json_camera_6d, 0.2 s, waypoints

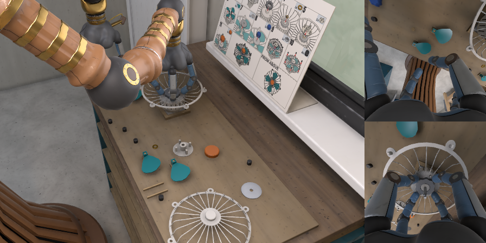R -35 -108 1233, 0 76 65, 100 -5 6, 56, tips 0 -37 179, 38 0 179, 0 39 179, -38 0 179. L -268 -178 1246, 0 76 65, 99 -8 9, 30, tips 0 25 179, 146 0 157, 0 -25 179, -146 0 157. Base. Camera 819, 0 -76 -65
{"right": {"position": [-0.035, -0.108, 1.233], "rotation": [-0.077, -0.650, 0.756, 0.997, -0.047, 0.061], "gripper": 0.056, "thumb": [0.000, -0.037, 0.179], "index": [0.038, 0.000, 0.179], "middle": [0.000, 0.039, 0.179], "ring": [-0.038, 0.000, 0.179]}, "left": {"position": [-0.268, -0.178, 1.246], "rotation": [-0.121, -0.647, 0.752, 0.993, -0.076, 0.094], "gripper": 0.030, "thumb": [0.000, 0.025, 0.179], "index": [0.146, 0.000, 0.157], "middle": [0.000, -0.025, 0.179], "ring": [-0.146, 0.000, 0.157]}, "base": [0.000, 0.000, 0.000]}

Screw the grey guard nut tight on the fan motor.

{"right": {"position": [-0.035, -0.108, 1.233], "rotation": [-0.076, -0.650, 0.756, 0.997, -0.046, 0.060], "gripper": 0.037, "thumb": [0.000, -0.034, 0.179], "index": [0.032, 0.000, 0.179], "middle": [0.000, 0.033, 0.179], "ring": [-0.033, 0.000, 0.179]}, "left": {"position": [-0.268, -0.178, 1.245], "rotation": [-0.121, -0.648, 0.752, 0.993, -0.076, 0.094], "gripper": 0.030, "thumb": [0.000, 0.025, 0.178], "index": [0.147, 0.000, 0.157], "middle": [0.000, -0.025, 0.179], "ring": [-0.146, 0.000, 0.158]}, "base": [0.000, 0.000, 0.000]}
